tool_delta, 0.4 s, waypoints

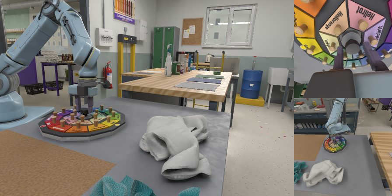R -210 208 675, 0 100 0, -93 0 36, 44. Base. Camera 268, 1 23 97, 100 -3 0

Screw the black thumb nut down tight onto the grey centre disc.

R490502500500500447499 B500500500
